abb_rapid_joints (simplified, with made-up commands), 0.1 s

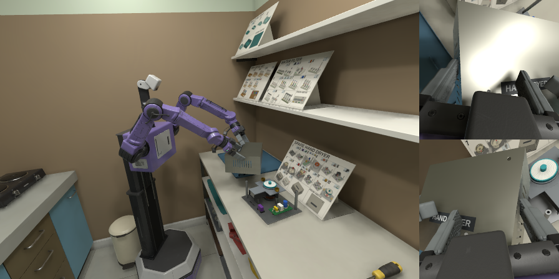R joints 146 1 25 98 11 -2 -5, 635 -8 257, 65 43 -63, 29 -90 -32, 94. L joints 149 -10 -7 93 74 -45 -39, 647 161 257, 51 -38 -77, -23 -92 30, 94. Torso joints 786. Base. Camera 773 -1057 682, -28 91 -30, 96 27 -8
T_ROB_R: MoveAbsJ [146.3,1.2,25.1,97.9,11.1,-1.9,-5.4], v10, fine, tool0;
T_ROB_R: g_MoveTo 94.0;
T_ROB_L: MoveAbsJ [148.9,-9.8,-7.4,92.5,73.8,-44.5,-39.4], v10, fine, tool0;
T_ROB_L: g_MoveTo 94.0;
Set_torso [786.3];
Set_base [0.0,0.0,0.0];

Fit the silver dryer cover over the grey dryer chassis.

T_ROB_R: MoveAbsJ [145.4,2.6,26.7,97.8,10.3,-1.5,-6.3], v80, fine, tool0;
T_ROB_L: MoveAbsJ [148.9,-9.0,-6.5,92.4,74.4,-45.0,-40.2], v150, fine, tool0;
T_ROB_L: g_MoveTo 93.7;
Set_base [0.0,0.0,-0.8];
